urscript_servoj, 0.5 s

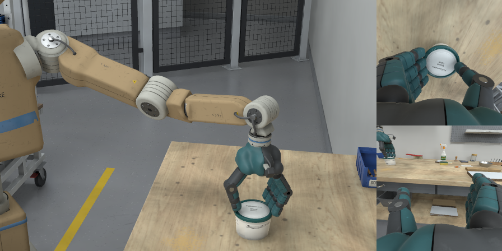R joints 13 32 71 119 -55 -3, 635 -273 74, 65 75 -7, 75 -66 2, 156, tips 0 -96 181, 43 93 184, 14 93 184, -14 93 184, -43 93 184. L joints 57 43 36 -151 100 -135, 633 550 97, 0 1 -100, -45 -89 -1, 73, tips 0 54 180, 43 -45 184, 14 -45 184, -14 -45 184, -43 -45 184. Torso joints 583. Camera 1555 -369 868, -74 55 -39, 59 81 1
servoj([0.2355, 0.5549, 1.2456, 2.0780, -0.9530, -0.0471]) # right
rq_move(0) # right
set_thumb([0.000, -0.096, 0.181]) # right
set_index([0.043, 0.093, 0.184]) # right
set_middle([0.014, 0.093, 0.184]) # right
set_ring([-0.014, 0.093, 0.184]) # right
set_little([-0.043, 0.093, 0.184]) # right
servoj([0.9901, 0.7447, 0.6198, -2.6281, 1.7417, -2.3606]) # left
rq_move(136) # left
set_thumb([0.000, 0.054, 0.180]) # left
set_index([0.043, -0.045, 0.184]) # left
set_middle([0.014, -0.045, 0.184]) # left
set_ring([-0.014, -0.045, 0.184]) # left
set_little([-0.043, -0.045, 0.184]) # left
set_torso([0.583])

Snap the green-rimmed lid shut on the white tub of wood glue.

servoj([0.2412, 0.5528, 1.2382, 2.0749, -0.9545, -0.0466]) # right
servoj([0.9994, 0.7302, 0.5524, -2.6385, 1.6931, -2.3801]) # left
rq_move(160) # left
set_thumb([0.000, 0.041, 0.179]) # left
set_index([0.043, -0.039, 0.183]) # left
set_middle([0.014, -0.039, 0.183]) # left
set_ring([-0.014, -0.039, 0.183]) # left
set_little([-0.043, -0.039, 0.183]) # left
